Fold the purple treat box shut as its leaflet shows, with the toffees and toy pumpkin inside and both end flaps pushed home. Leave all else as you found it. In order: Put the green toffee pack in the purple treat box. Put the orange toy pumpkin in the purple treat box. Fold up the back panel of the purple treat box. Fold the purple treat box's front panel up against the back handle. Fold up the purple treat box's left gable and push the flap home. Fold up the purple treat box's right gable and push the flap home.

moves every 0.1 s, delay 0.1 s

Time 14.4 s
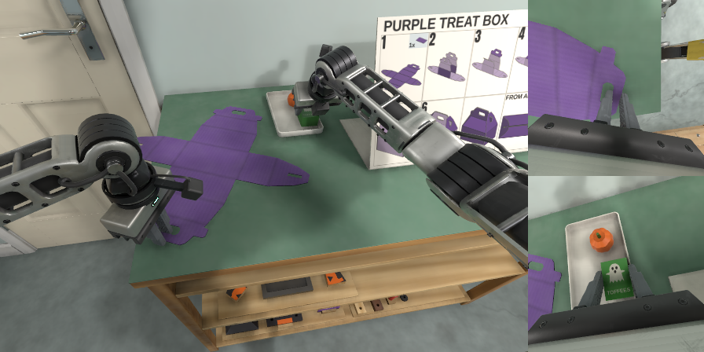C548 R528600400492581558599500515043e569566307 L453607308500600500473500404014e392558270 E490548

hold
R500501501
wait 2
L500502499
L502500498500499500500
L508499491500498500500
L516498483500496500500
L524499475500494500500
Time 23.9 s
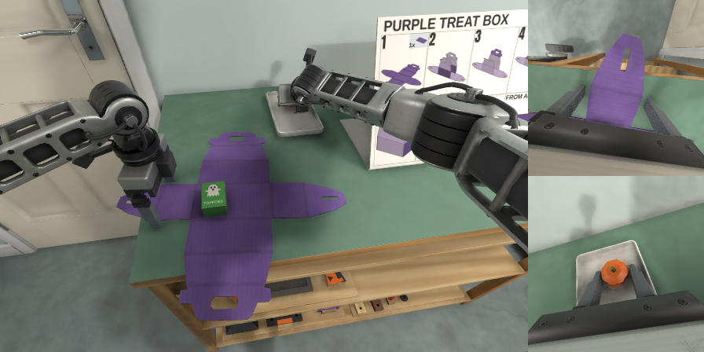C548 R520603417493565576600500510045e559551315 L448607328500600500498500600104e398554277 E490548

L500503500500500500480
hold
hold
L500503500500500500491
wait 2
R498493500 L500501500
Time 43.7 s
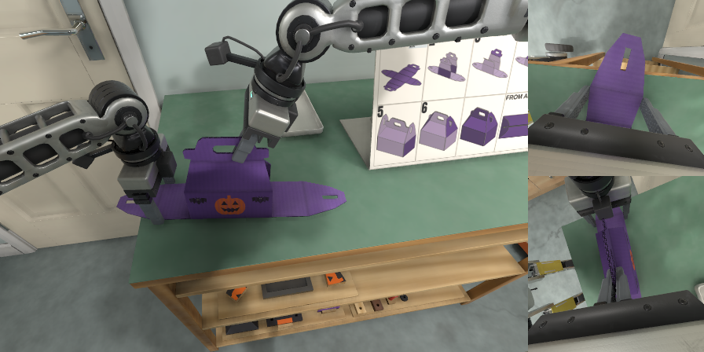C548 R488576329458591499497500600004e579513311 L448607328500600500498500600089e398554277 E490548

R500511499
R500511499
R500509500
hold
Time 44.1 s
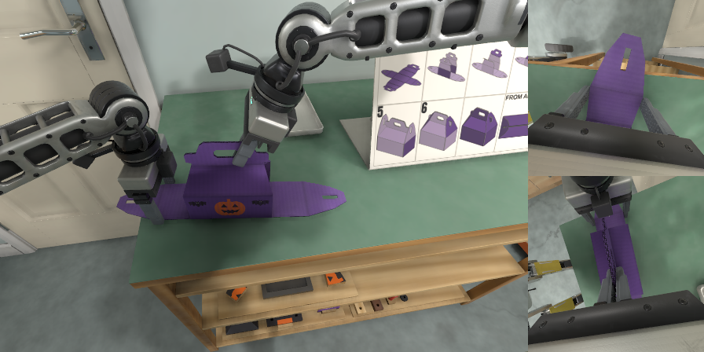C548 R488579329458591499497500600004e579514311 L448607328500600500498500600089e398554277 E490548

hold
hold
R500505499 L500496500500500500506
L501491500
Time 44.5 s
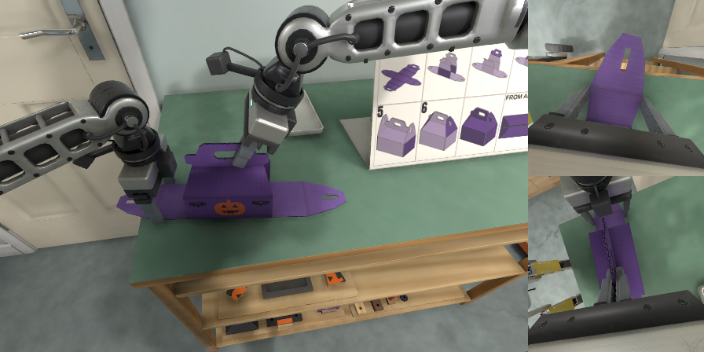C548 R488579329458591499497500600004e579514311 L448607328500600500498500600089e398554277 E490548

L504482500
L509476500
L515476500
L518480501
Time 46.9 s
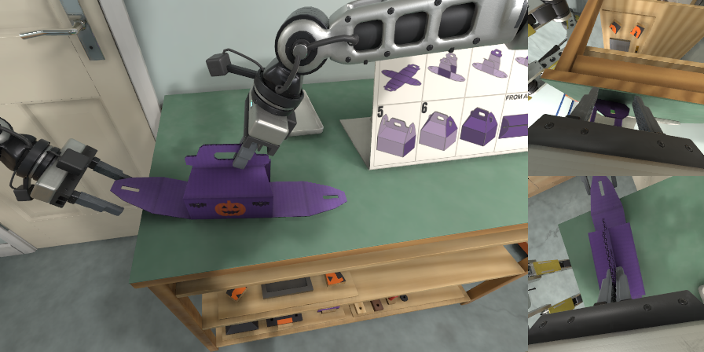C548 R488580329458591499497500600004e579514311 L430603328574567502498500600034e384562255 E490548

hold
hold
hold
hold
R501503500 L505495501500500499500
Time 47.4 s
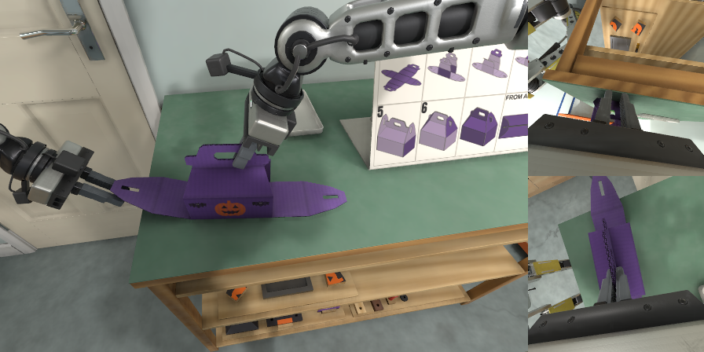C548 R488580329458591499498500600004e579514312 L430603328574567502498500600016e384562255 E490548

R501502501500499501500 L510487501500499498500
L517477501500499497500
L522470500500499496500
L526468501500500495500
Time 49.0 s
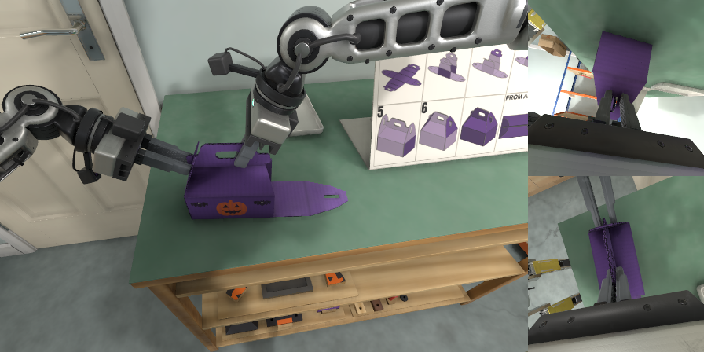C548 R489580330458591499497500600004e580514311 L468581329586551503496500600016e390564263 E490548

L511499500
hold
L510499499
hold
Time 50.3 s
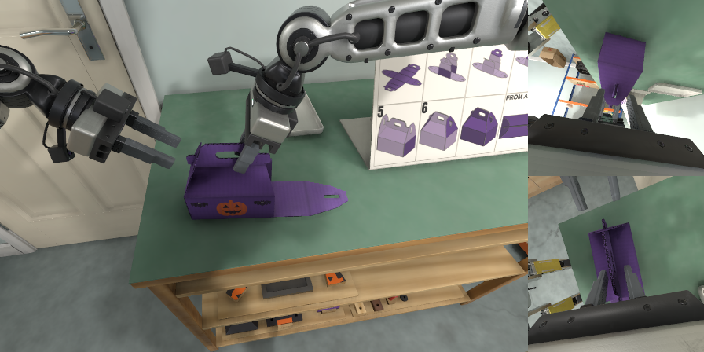C548 R489580329458591498497501600030e580514311 L462571329576565503496500600040e388553268 E490548

R525486501500500504500 L528485501499500518500
R535484501500500505486 L533494501500500516500
R541487502500500506500e542505475 L528499501500500512500
R542494502500500507500e541509472 L518500501500500508500
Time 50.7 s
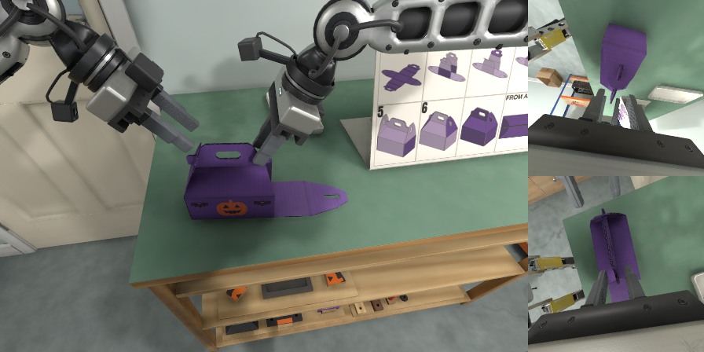C548 R501574330452588499497500600017e596516303 L474565329557582502497500600040e397544280 E490548

R542507502500500508500 L509501501
R541520501499500509500 L503501500500500501500
R540526501499500510500
R539528501499500510500
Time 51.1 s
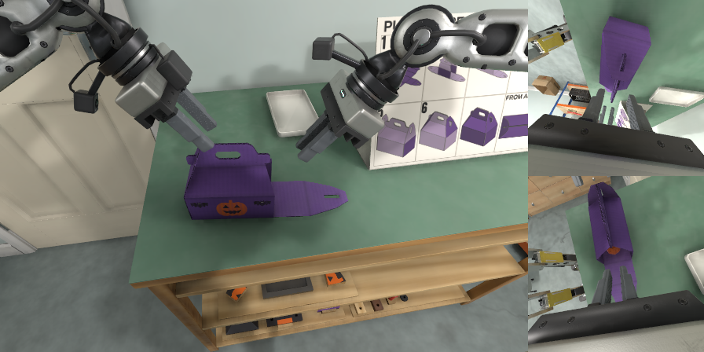C548 R519578331441581498497500600016e612525289 L478566329553585502496500600040e399543282 E490548

R539529501500500509500
R538529502500500509500
R537528502500499509500
R536527501500499509500
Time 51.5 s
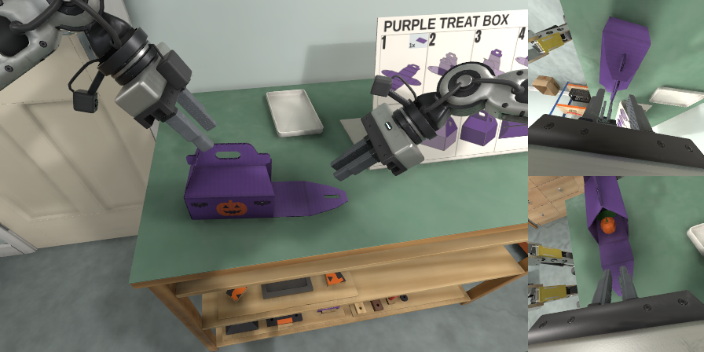C548 R536591331430571498497500600016e619532278 L478566329553585502496500600040e399543282 E490548

R527520501500500507500
R517513501500500504500
R508506500500500502500
R503502500 L500500500
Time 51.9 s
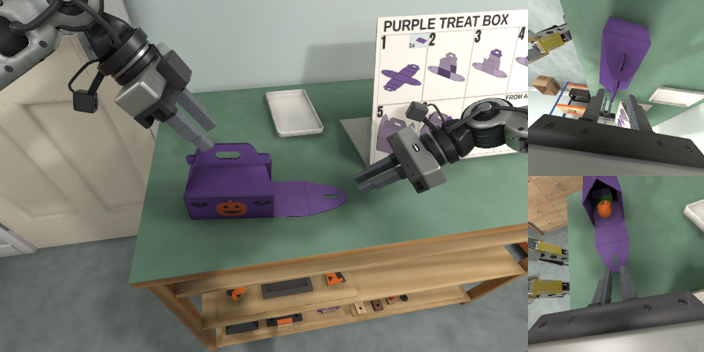C548 R546598332424564498497500600016e620534275 L478566329553585502496500600040e399543282 E490548

hold
hold
L502505500500500500490
L505511500
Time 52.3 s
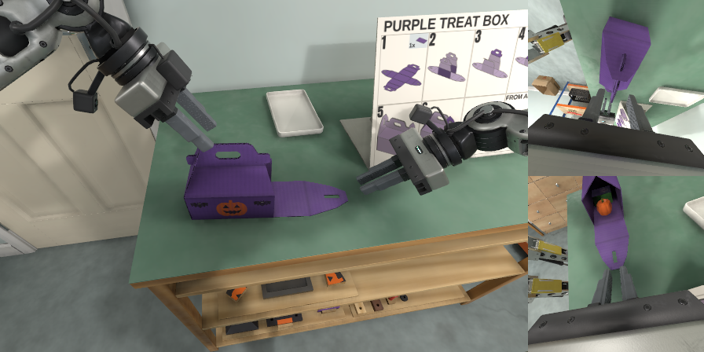C548 R547598332423564498497500600016e620535275 L478566329553585502496500600032e399544282 E490548

L509519500
L511524500
L509522500
L506515500
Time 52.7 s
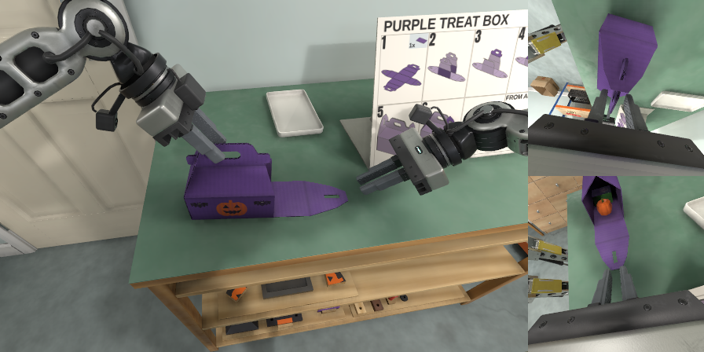C548 R546598332423564498497500600016e620535275 L482575329553585502497500600030e401548282 E490548

L503507500
hold
hold
L499500500500499500470
hold
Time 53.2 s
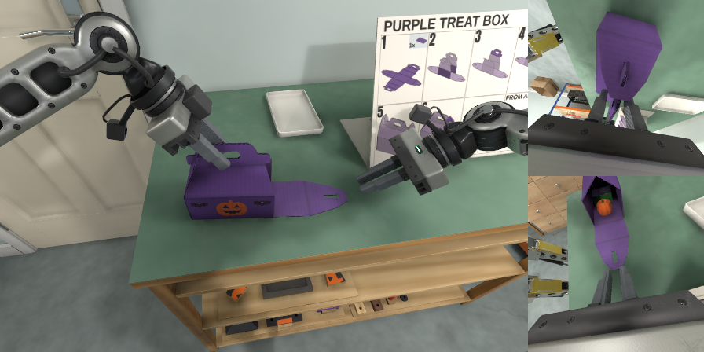C548 R546598332423564498497500600016e620534275 L483577329553585502496500600030e401549282 E490548

L500500500
hold
hold
hold
L497499500500501497500
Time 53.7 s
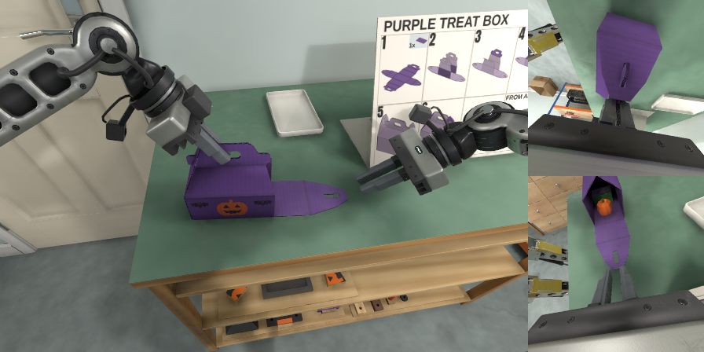C548 R546598332423564498497500600016e620534275 L483577329553585503496500600004e401549282 E490548

L494497500500500494500
L490495500500500491500
R499500500 L487494500500500489500
R495501500 L488495500500500490500
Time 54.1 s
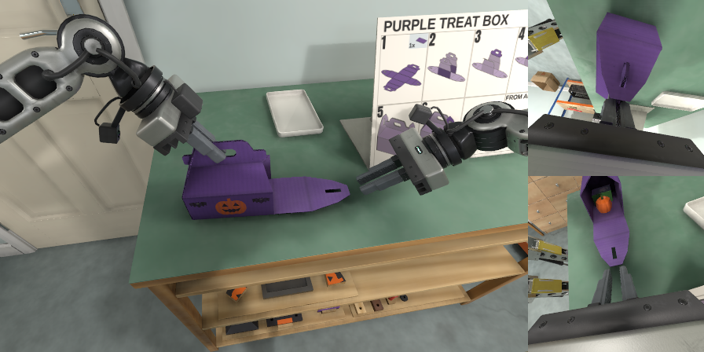C548 R546598332423564498497500600016e620535275 L480575329561579502496500600004e397552277 E490548

R489503499 L492496500500500493500
R481505500 L496498500
R475505500500499500500 L499499500500500499500
R472497499e493497514
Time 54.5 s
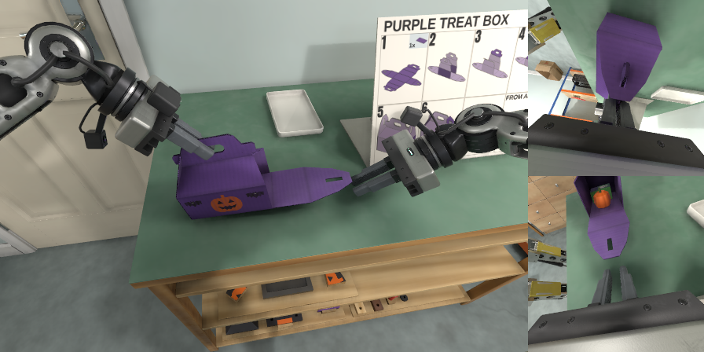C548 R540600331423564497497500600016e618536279 L477574329568573502496500600004e395553274 E490548

R472487499 L501500500
R474477500500500501500 L503501500500500502500
R476471499500500503500 L506503500500500505500
R474470499500500505500 L510505500500500509500
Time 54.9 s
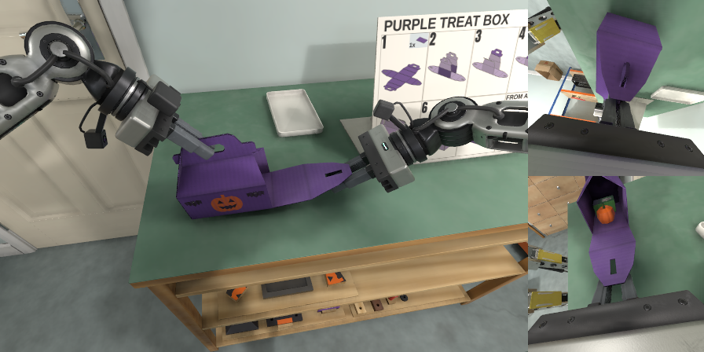C548 R529593331423563497496500600016e616533283 L477574329566575503496500600004e396552276 E490548

R470473499500500505500 L513507500499500512500
R466478499500500505500 L512506501499500510500
R464484498500500506500 L508504501500500506500
R464489498500500506500 L503502500500500503500
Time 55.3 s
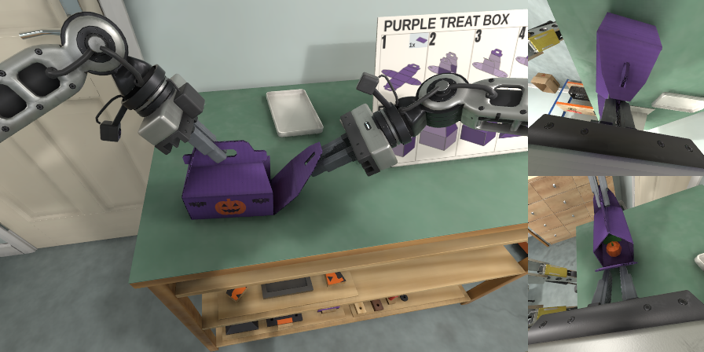C548 R515582331418558497496500600016e612532288 L482577329554584502496500600004e401549281 E490548

R466494499499500505500e486498518
R474499499499500504500e488501514 L500500500
R483502500500500503500e493504508
R488503499e493504507
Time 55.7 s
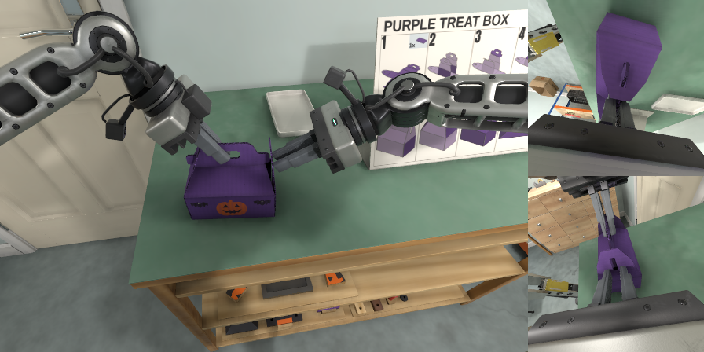C548 R502580330415552496496501600016e607533295 L483577329553585502496500600004e402548282 E490548

R488502499500500502500e494503506
R488501499e494502506
R487500499e492499508
R488500498
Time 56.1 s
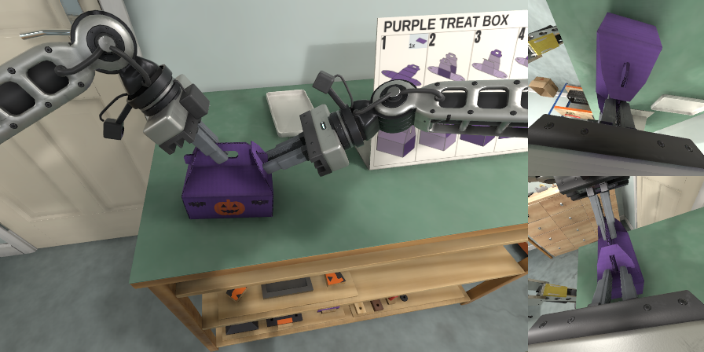C548 R499581330414550497496500600016e605533297 L481577330552585502496500600004e401548281 E490548

R488500498
hold
hold
hold
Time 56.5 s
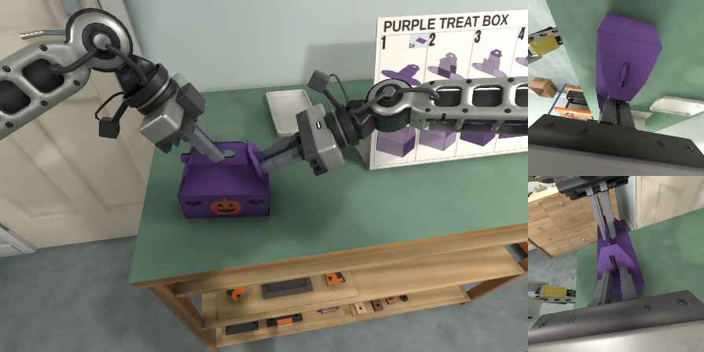C548 R498581330414550497496500600016e605533297 L480577330552586502495500600004e400548281 E490548

R496498498
R502496498500500500500
R513492499500500499500
R523489499501500499524 L506501499500500499540
R531488499501500497500 L501501500500500500540
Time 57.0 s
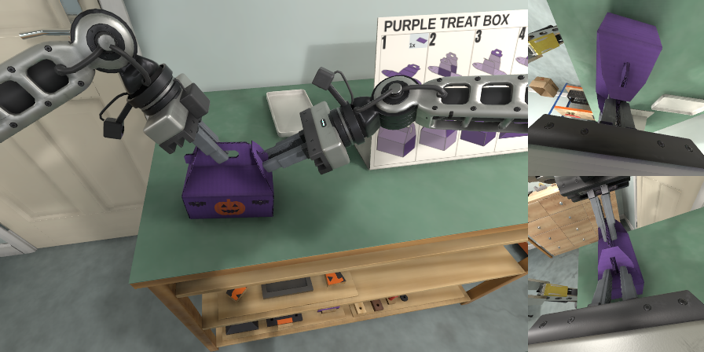C548 R502579330414552497496500600016e609532293 L483577329553585502496500600004e402548282 E490548

R533486495502500495500 L500499500500500500533
R537482487506500492500 L498494500
R541478480509501489500 L496488499
R542476476510502487500 L493478499
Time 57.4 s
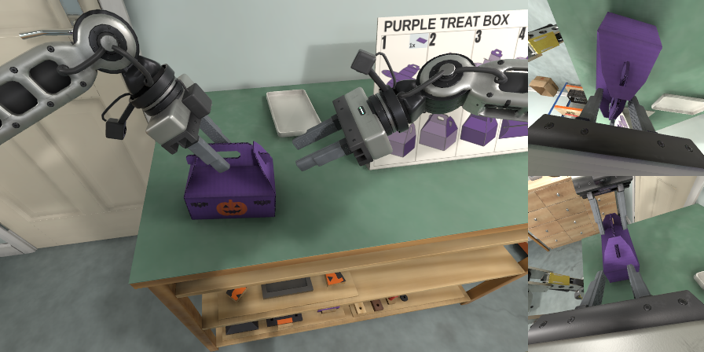C548 R517572326420559501496494600040e619528278 L482576329553585502496500600045e401547282 E490548

R540477477510501486500 L490470498500501500500
R531482482508501489500 L484469491500505500500
R521488487506501493500 L478472483500510501500
R511494494503500496500 L473476475500513501500
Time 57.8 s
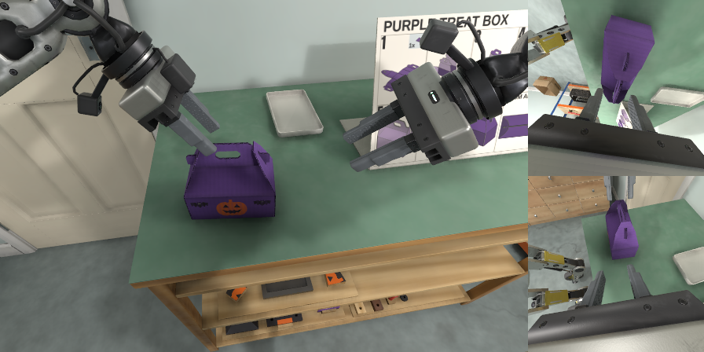C548 R532563317431571512497481598040e625529263 L476564326553585500501500600045e397541280 E490548

L472481470500516501500
R500500500 L471483469500517502500
L473484470500516502500
L479488477500512501500
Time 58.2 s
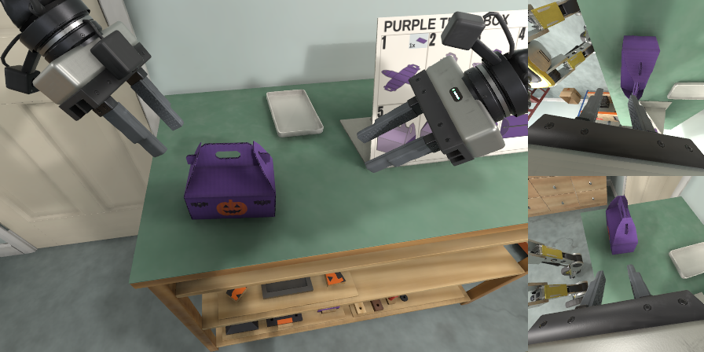C548 R534562316433573513496479598040e625529262 L464555314549586488524500597045e390538274 E490548

L486493486500508501500
L494497493
L499499498499502500500
L500500500
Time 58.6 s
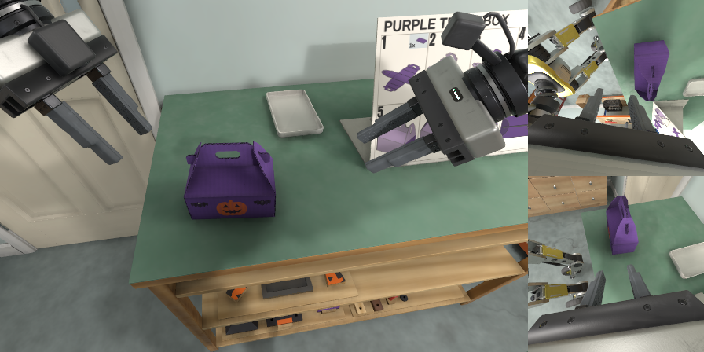C548 R534562316433573513496479598040e625529262 L459552308547587484533500594045e388538272 E490548

hold
hold
hold
hold
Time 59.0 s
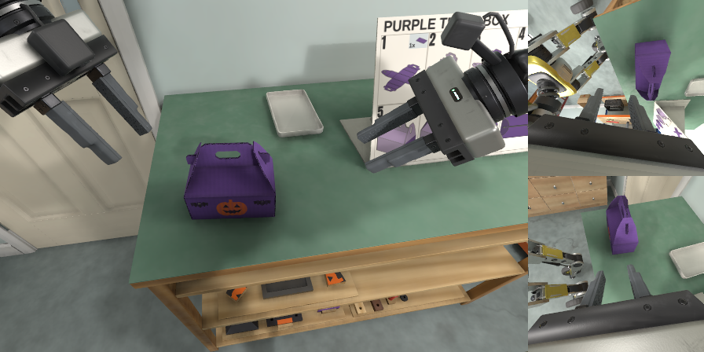C548 R534562316433573513496479598040e625529262 L459552308547586483534500594045e388538272 E490548

hold
hold
hold
hold
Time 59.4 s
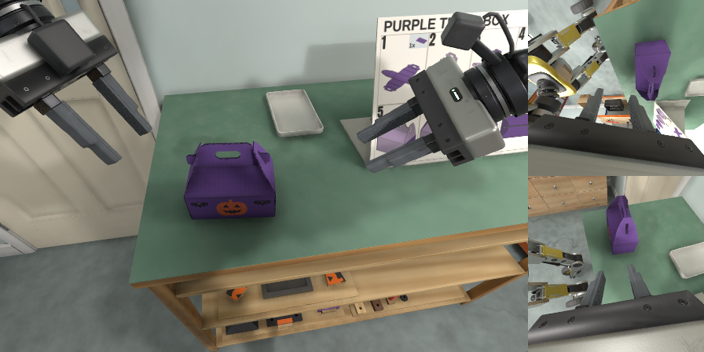C548 R534562316433573513496479598040e625529262 L459552308547586483534500594045e388538272 E490548

hold
hold
hold
hold
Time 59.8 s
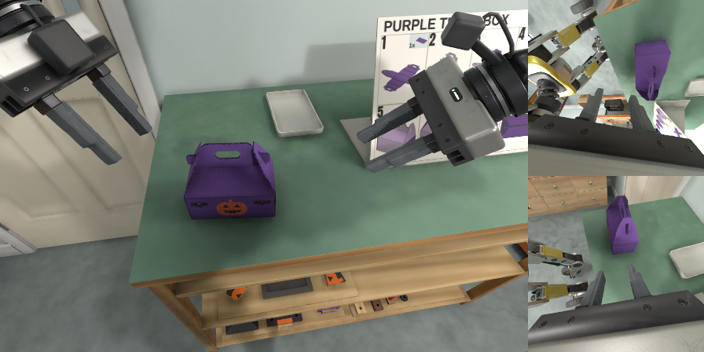C548 R534562316433573513496479598040e625529262 L459552308547586483534500594045e388538272 E490548

done
